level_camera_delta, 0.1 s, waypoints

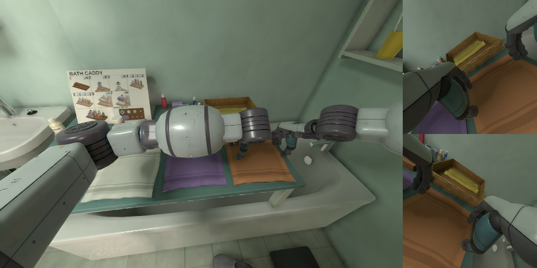R 346 461 434, 0 100 2, -6 -2 100, 50, tips 22 23 153, 30 93 154, 6 93 155. L 153 458 421, 0 100 2, 6 2 -100, 51, tips 22 -22 153, 30 -93 154, 6 -93 154. Base. Head -6 41. Camera 526, 0 66 75, 100 0 0

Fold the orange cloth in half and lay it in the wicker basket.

R500519500500500500501t500499500i500501501m500500500 L499519501500500500501t500500500i500500500m500500500 B500501500 E498499
